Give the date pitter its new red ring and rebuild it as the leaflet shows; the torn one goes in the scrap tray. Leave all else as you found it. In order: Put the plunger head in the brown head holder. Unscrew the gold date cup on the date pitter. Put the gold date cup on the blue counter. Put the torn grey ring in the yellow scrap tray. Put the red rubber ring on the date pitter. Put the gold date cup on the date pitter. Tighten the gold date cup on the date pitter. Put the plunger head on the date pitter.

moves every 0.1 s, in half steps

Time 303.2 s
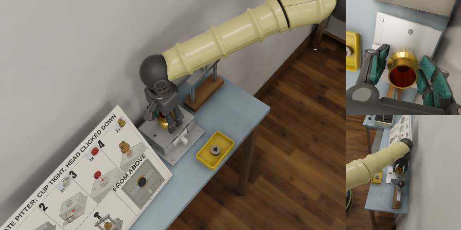C560 R470760397500600500424500565062e584673421

R502500499500458500500
R500500500500482500500
hold
hold
R501500497500500500481
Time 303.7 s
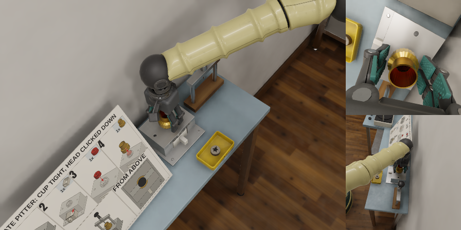C560 R470760397500600500416500554062e585674422

hold
hold
R500500500500506500500
R500500500500526500500e499498498
R500500500500550500500
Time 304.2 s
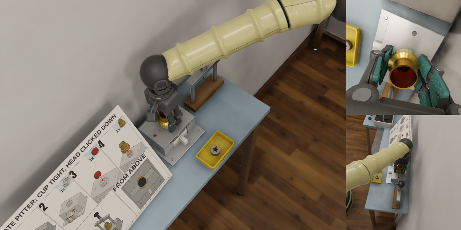C560 R470760397500600500424500565050e584674422

R500500500500572500500e496478486
R500500500502588499500e494472483
R500500500502596499500
R500500500500598500500e493468479
R500500500500598500500
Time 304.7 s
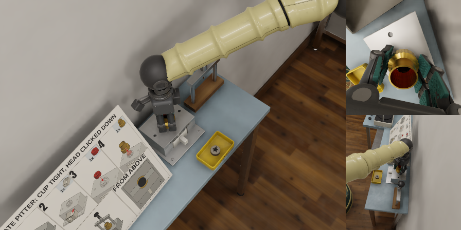C560 R470760397500600500499500600050e583666417

R499500498500596500500e491468476
R499500498502598499504
R500500500500598500500e489468472
R500500500500598500500
R500500500500596500500e489466467
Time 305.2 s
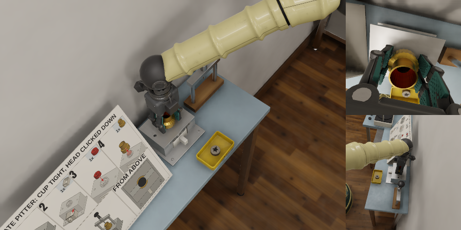C560 R470760397500600500579500562050e581657410

R500500500500596500500
R500500500500594500500e488468464
R500500500502578499500
R500500500502556499500
R500500500500530500500
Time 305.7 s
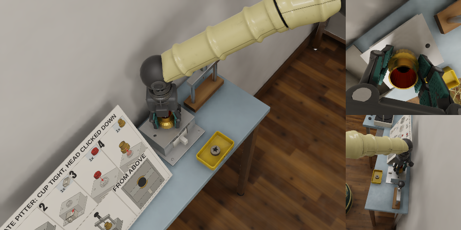C560 R470760397500600500600500496050e578649401

Re499502503
hold
hold
R500500500500500500515
R500500500500500500512
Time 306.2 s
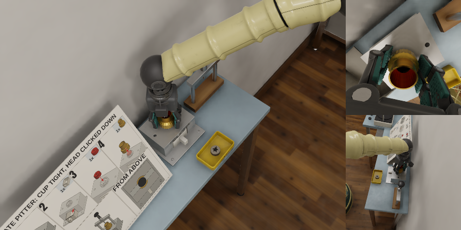C560 R470761397500600500600500495060e578649401

hold
hold
R499500498500496500500
R500500500500474500500
R500500500500450500500
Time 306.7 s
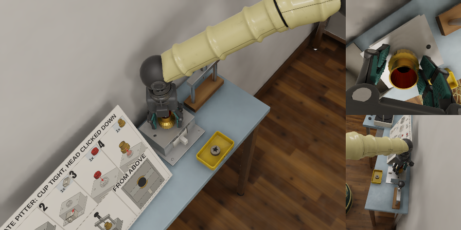C560 R470761397500600500600500508062e578650402

R500500500500428500500e508528532
R500500500502412499500
R500500500500404500500e510538537
R500498500500402500500
R502500499500402500500e509538533
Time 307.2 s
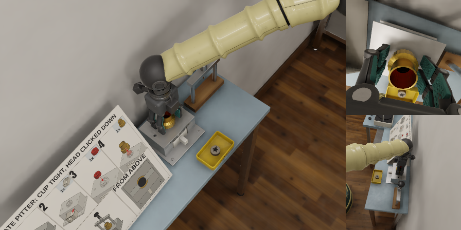C560 R470760397500600500559500581062e581658410

R499500498500404500500
R500502500500404500500e507538530
R500502500500404500500
R500500500500402500500e506534523
R501498497500404500500
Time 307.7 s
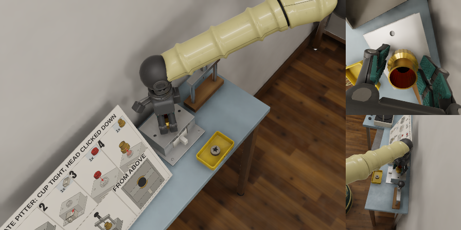C560 R470760397500600500472500596062e583668418

R501500497500402500500e507534519
R500502500500406500500
R500502500500422500500e502528514
R499500498500446500500
R499500498500470500500
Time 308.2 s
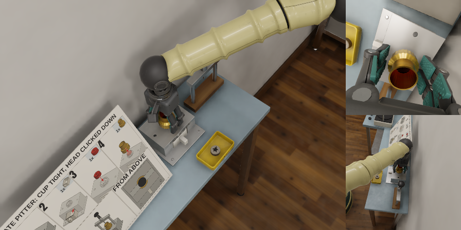C560 R470761397500600500417500556062e584675422

hold
hold
hold
R502500499500500500481
hold
R501498502
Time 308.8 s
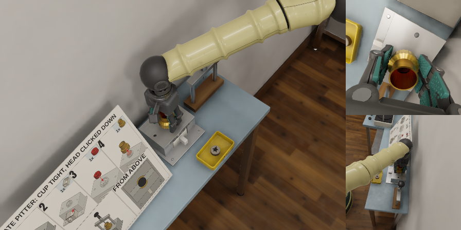C560 R470761397500600500416500554049e584675422

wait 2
R502500499
R503500501500514500500
R503498501500538500500e501490497
R503500501502562499500
R503500501502582499500e496476486
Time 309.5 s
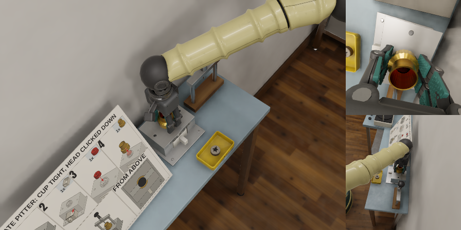C560 R470761397500600500432500574049e584673421

R503500501502596499500
R503498501500600500500e495468480
R504498500500598500500
R504498500501598497500e494466477
R504498500501598497500
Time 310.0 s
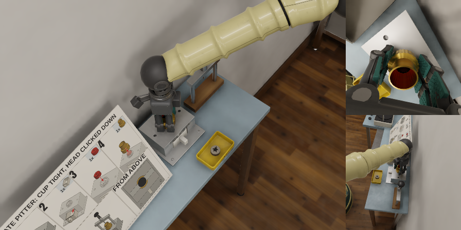C560 R470761397500600500516500599049e583664416

R504498500499598498500e492464473
R504498500500598500500e492464473
R504498500500598500500
R504496500499598498500e490464465
R504496498499600498500
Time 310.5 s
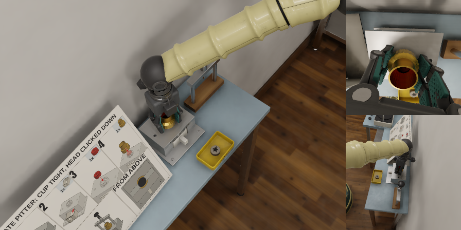C560 R470761397500600500588500547049e580655408

R504496498499588498500e489468466
R504496498502568499500
R503496501502544499500
R503496501502520499500
hold
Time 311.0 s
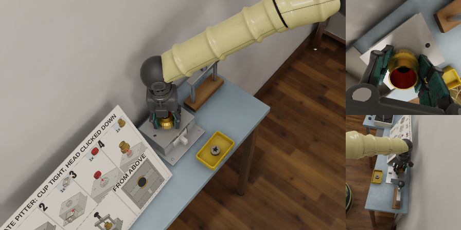C560 R470761397500600500600500495049e578649401

hold
R502498499500500500500
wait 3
R502498499500500500514
R502498499500500500512
hold
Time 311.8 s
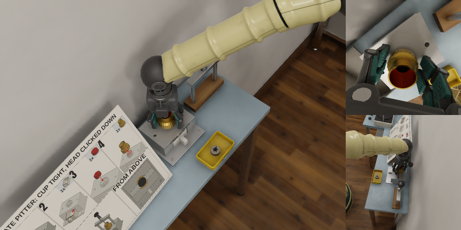C560 R470761397500600500600500495061e578649401

hold
R498500501500498500500
R500500500500480500500
R500500500500456500500
R500500500499432498500e510528531
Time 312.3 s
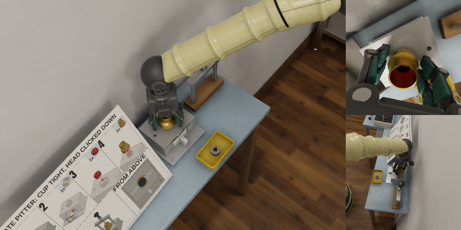C560 R470761397500600500598500518061e578650403

R501500502500414500500
R500502500500404500500e511538539
R499500498500404500500
R499500498500404500500e510538531
R499498498500402500500
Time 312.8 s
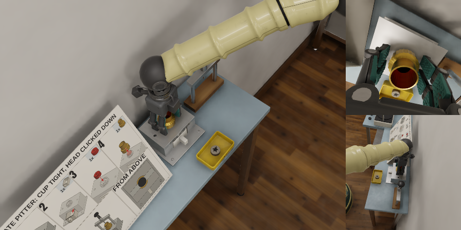C560 R470761397500600500547500588061e581660412

R502500499500402500500e509536529
R500500500500402500500
R500500500500402500500e507534525
R500500500500404500500
R500500500500404500500e506534522
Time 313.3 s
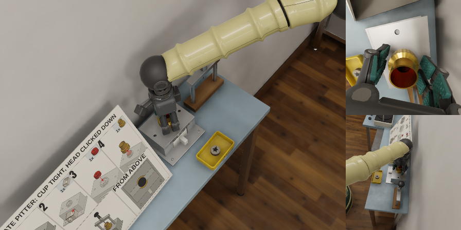C560 R470761397500600500458500591061e583669419

R500500500500404500500
R499500498500420500500e504526514
R499500498500440500500
R500500500500466500500
hold
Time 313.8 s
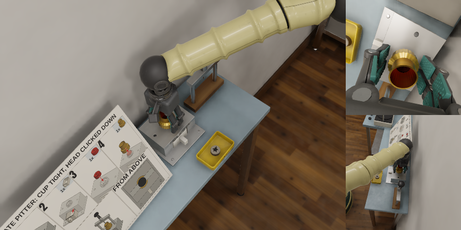C560 R470761397500600500416500554061e584675422

hold
R499500498500500500481
hold
hold
R500498500
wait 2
R502498499500502500500
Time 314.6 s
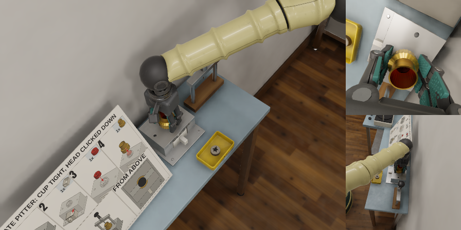C560 R470761397500600500416500554050e584675422

R502498499500520500500
R502498499500544500500e500490496
R502498499500568500500
R502498499500588500500e495472485
R501498497502598499500e494470483
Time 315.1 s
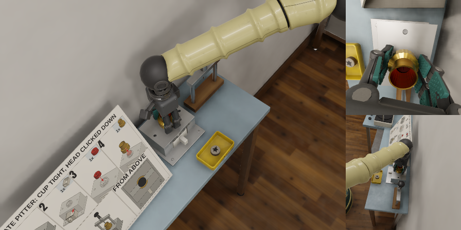C560 R470761397500600500450500587050e584671420

R501498497502598499500
R501500497500598500500e494464477
R502500499500598500500
R502500499500598500500e492466473
R504500498499598498500
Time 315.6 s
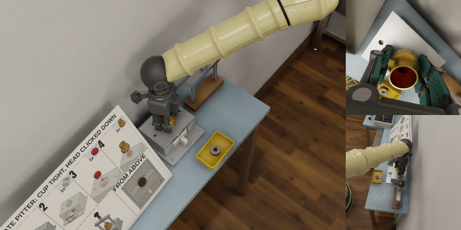C560 R470761397500600500539500592050e582662414

R503500497499600498500e490466469
R503500497501598497500
R503500497502598499500e489466466
R503500497500596500500
R503500497499582498500
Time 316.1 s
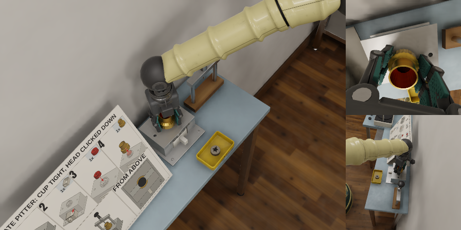C560 R470761397500600500597500525050e579652405

R503500497499562498500
R503500497499534498500e494488487
R503500497499512498500
hold
hold
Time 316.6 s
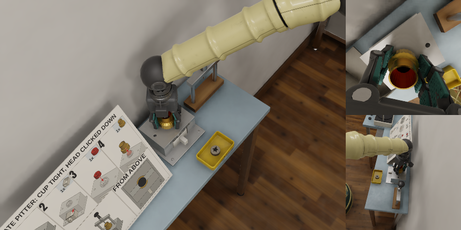C560 R470761397500600500600500495050e578649401

R500498500500500500504
hold
hold
hold
R501498497500500500515
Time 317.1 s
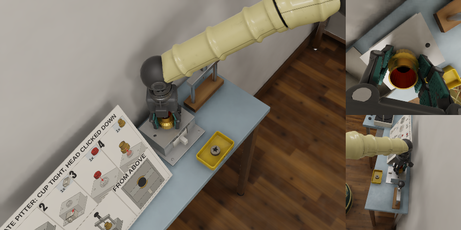C560 R470761397500600500600500495050e578649401

R501498497500500500512
R500500500
hold
R500500500500494500500
R500498500500474500500
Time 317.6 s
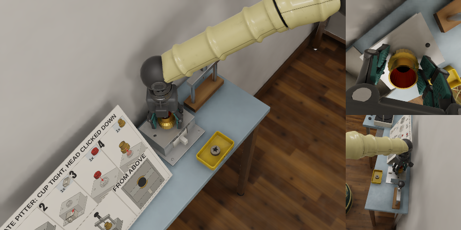C560 R470761397500600500600500497062e578649401

R500498500499450498500
R500500500499426498500e511530533
R502500499500408500500
R503502501500402500500e513536538
R500500500500404500500e512538536
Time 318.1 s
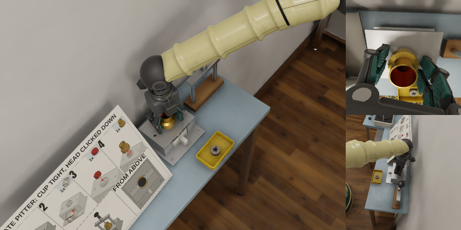C560 R470761397501600500578500563062e580656409

R500502500500402500500
R500500500500402500500e512536530
R500498500501404502500
R500500500500404500500e507534525
R500500500500402500500
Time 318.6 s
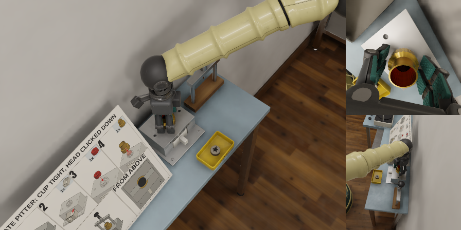C560 R470761397500600500497500600062e583666417

R499500498500402500500e506534522
R499500498500404500500
R500500500500410500500e505532515
R500500500500426500500
R500500500500448500500
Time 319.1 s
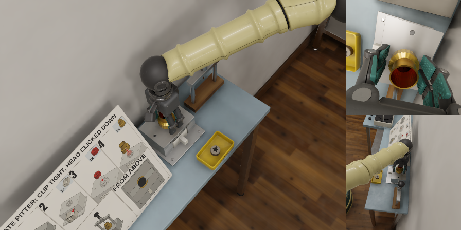C560 R470761397500600500423500564062e584674422

R500500500500472500500
hold
hold
hold
R499498498500500500481
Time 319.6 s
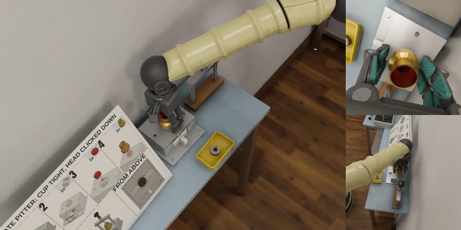C560 R470761397500600500416500554062e584675422

hold
R500500500
hold
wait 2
R502502499500506500500e502504504
R502502499500528500500
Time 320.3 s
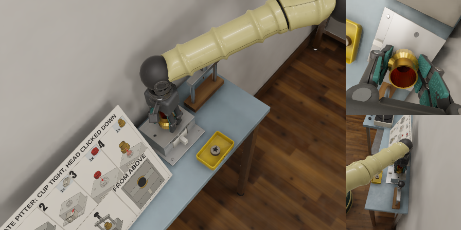C560 R470761397500600500417500555050e584675422

R502502499500552500500e497486495
R500502500502576499500
R500502500502592499500e494472483
R500502500500596500500
R500500500500598500500e495470480
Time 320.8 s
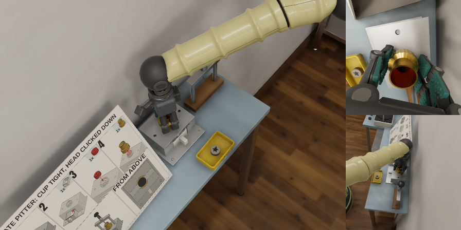C560 R470761397500600500472500596050e583669419

R500500500502598499500
R500502500502598499504e491466476
R500500500500598500500
R500500500500596500500e491466471
R500500500502596499500
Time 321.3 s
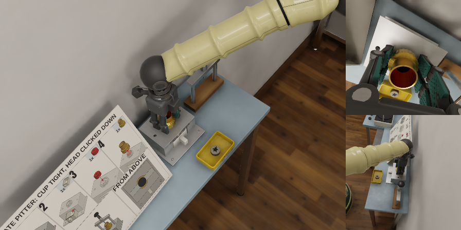C560 R470761397500600500560500580050e581660412

R500500500502598499500e489466467
R500500500500598500500
R500500500500592500500
R500502500502576499500e488472468
R499502498502552499500
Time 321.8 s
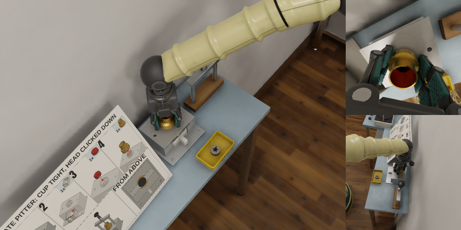C560 R470761397500600500600500507050e578651403

R499502498499526498500
hold
hold
R500500500500500500500
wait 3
R500500500500500500514
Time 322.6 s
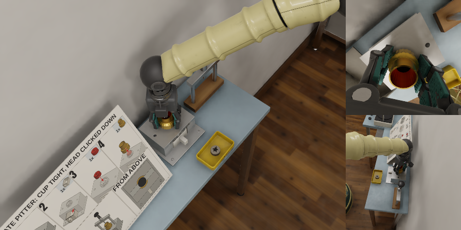C560 R470761397500600500600500495050e578650402

R500500500500500500512
hold
hold
R499500498500496500500
R500500500500476500500
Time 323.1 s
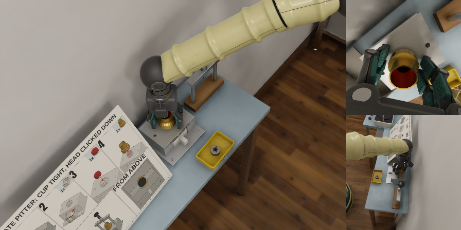C560 R470761397500600499600500496062e578650402

R502500499500454500500
R503500501500430500500e512526532
R502500499500412500500
R500500500500404500500e512538536
R497500499500402500500
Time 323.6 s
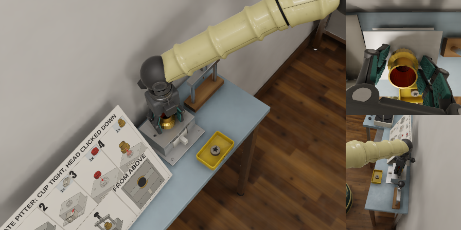C560 R470761397500600500580500560062e580657409

R499500498500402500500e508538532
R499500498500402500500
R500502500500402500500e508536527
R499502498500404500500
R497500499500404500500e506534523
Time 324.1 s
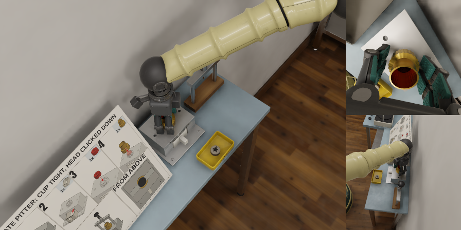C560 R470762397501600500501500600062e582666417

R500498500500402500500
R502502499500402500500e507534521
R499502498500406500500
R499500498500422500500e504526514
R498498501500444500500
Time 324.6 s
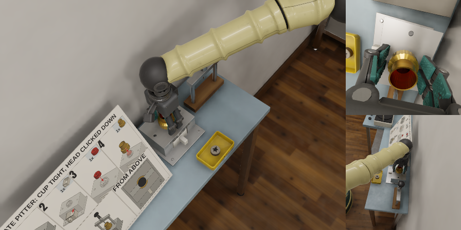C560 R470761397500600500424500565062e584674422

R500502500500470500500
R499500498500490500500
hold
hold
R501500502500500500481
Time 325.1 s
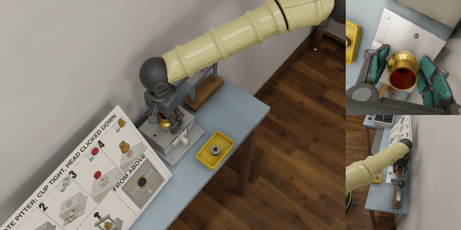C560 R470761397500600500416500554062e584675422

hold
R503500501
R501500502501502502500
R503500501501516502500
R501500502500532500500e501494497
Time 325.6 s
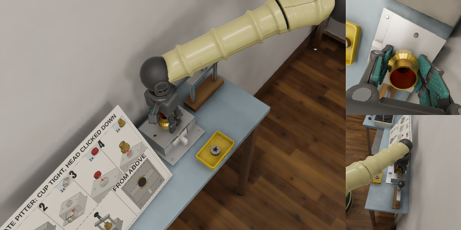C560 R470761397500600500418500558049e584675422

R500500500500548500504
R500500500500558500500e496484491
R500500500502562499500
R501500502502562499500e497482488
R503500501500562500500
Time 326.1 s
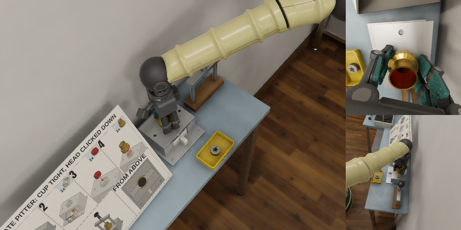C560 R470761397500600500458500591049e583671420

R503500501500562500500
R503500501500562500500e496478486
R502500499502562499500
R504500498502562499500e494480487
R504500500499562498500
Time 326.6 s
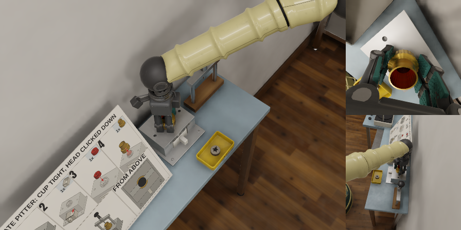C560 R470762397500600500516500599050e583665416

R504500500499562498500
R504500498500562500500e493478481
R504500498502562499500
R504498498499562498500
R504498498499562498500e493478481
